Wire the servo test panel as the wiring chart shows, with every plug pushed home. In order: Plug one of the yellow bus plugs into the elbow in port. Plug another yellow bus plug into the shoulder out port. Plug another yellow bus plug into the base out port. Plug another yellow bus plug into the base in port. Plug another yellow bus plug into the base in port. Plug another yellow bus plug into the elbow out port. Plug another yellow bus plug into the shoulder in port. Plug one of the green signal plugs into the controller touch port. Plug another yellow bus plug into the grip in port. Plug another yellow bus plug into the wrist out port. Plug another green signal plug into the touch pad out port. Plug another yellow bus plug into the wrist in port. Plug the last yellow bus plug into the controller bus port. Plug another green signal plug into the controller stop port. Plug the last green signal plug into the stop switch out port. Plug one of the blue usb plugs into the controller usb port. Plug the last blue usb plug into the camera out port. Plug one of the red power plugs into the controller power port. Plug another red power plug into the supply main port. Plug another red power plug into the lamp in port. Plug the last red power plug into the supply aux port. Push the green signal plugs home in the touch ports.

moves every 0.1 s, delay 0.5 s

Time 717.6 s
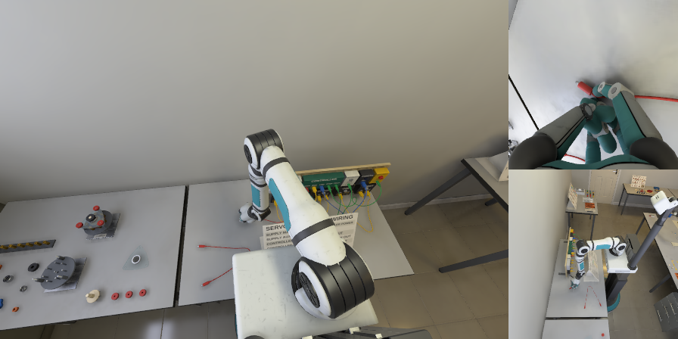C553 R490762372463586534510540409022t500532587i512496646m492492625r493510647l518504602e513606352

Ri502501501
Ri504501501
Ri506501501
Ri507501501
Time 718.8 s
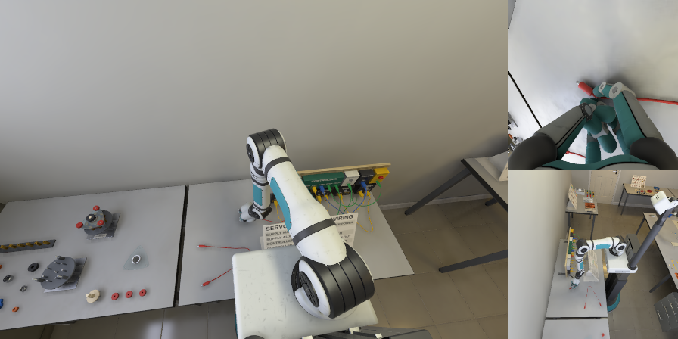C553 R489762372461586532510538408022t500533587i513497646m492492625r493510646l518504602e514606353

Ri500500502
Ri502502501
Ri505504500
Ri508505499
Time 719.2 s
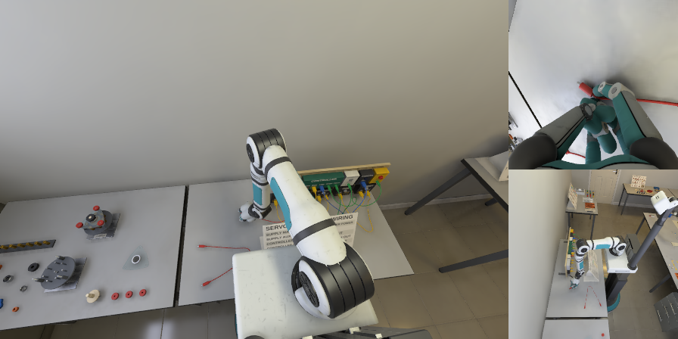C553 R489762373461586532510538408021t500532587i512496647m492492625r493510647l518504602e514606353

Ri511506500
Ri511505499
R501500500i509503501
R500500500i506500504
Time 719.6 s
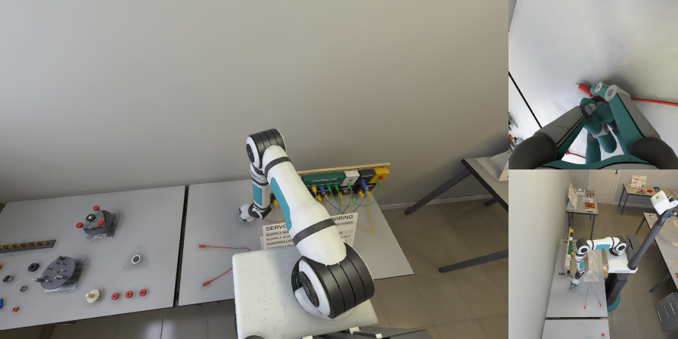C553 R489763373461586532510538408022t500533587i509494648m492492625r493510647l518504602e514606353

R500500500i497497502
R500500501i489496499
Ri487493498
Ri491495499
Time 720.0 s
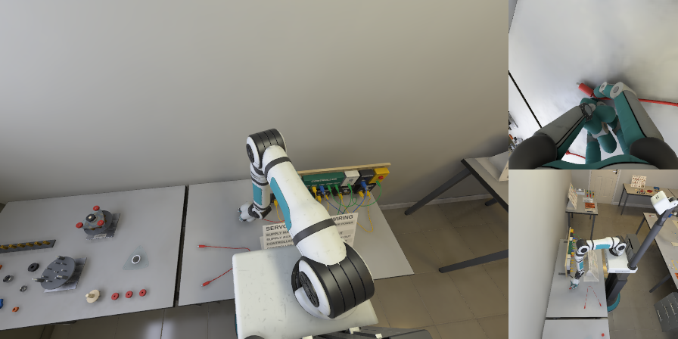C553 R489762373461586532510538408021t500532587i514499645m492492625r493510647l518504602e514606353

Ri501499502
Ri507503503r500501501
Rr500502501
Ri505502501
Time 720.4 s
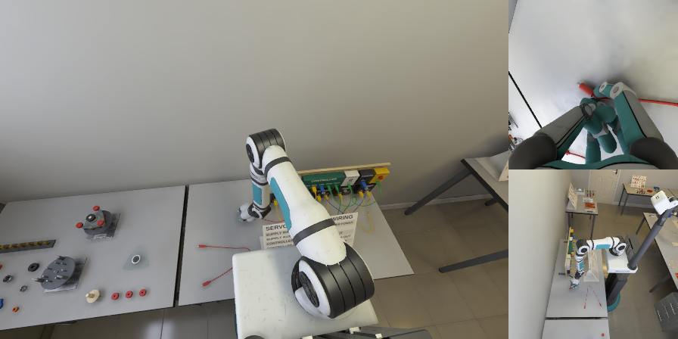C553 R489763374461586532510538408022t500533587i511497645m492492625r493510647l518504602e514607353

hold
Ri504501500r500503501
Ri505501500r506493495
Ri506501501r512484487
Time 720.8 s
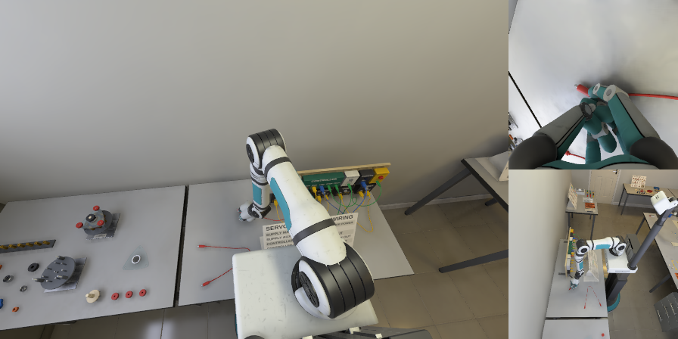C553 R489763374461586532510538408021t500532588i506494646m492492625r493509646l518504602e514607353

Ri505501502
Ri504501503r508489490
Ri502502503
Ri500503502
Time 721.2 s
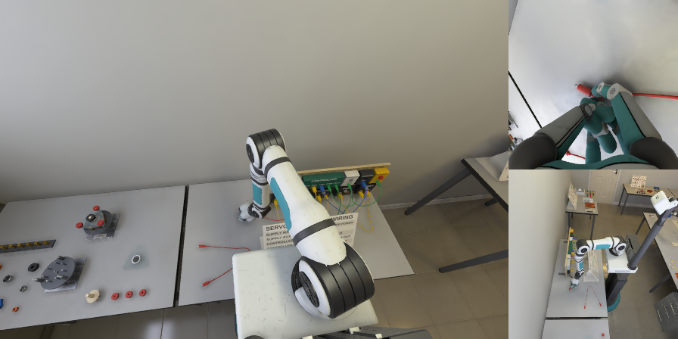C553 R489763374461586532510538408021t500532587i510496646m492492625r493509647l518504602e514607353

Ri500503502
hold
hold
Ri501502499
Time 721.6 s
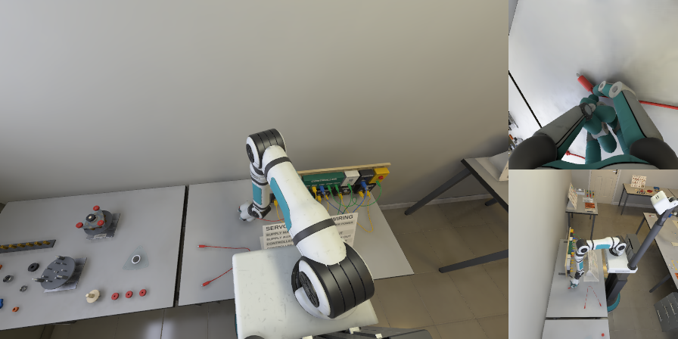C553 R489763374461586532510538408014t500532587i513496646m493491625r500500640l519503602e514606353

Ri502502498
Ri505501499
Ri504501498
R501499499
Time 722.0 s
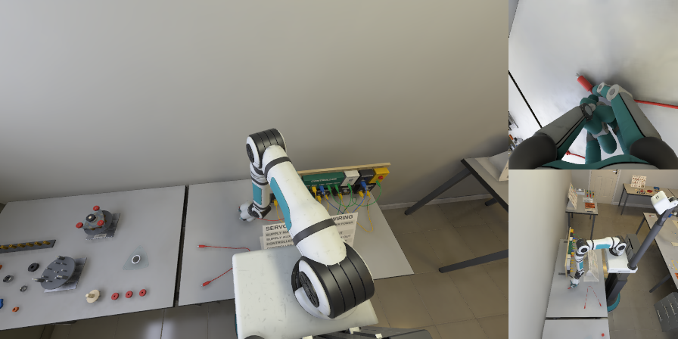C553 R489762374461586532509538408014t500532587i511496648m492491625r500500640l519503602e514606353

R501495499i502502501
R501491499i499501503
R501491500i497500501
R501493499i497499500
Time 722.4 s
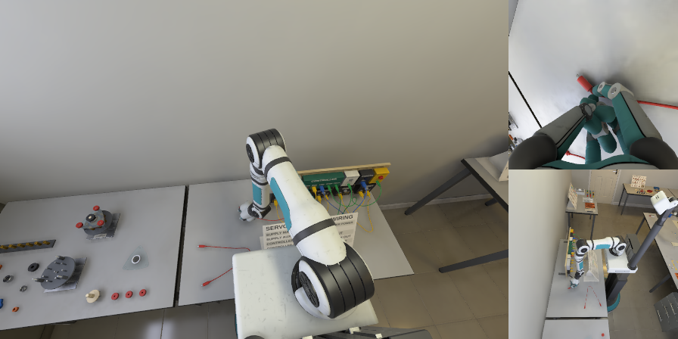C553 R489763374461586532510538408014t500533587i512496646m493491625r500500639l519503602e514606353

R501495499
hold
hold
hold
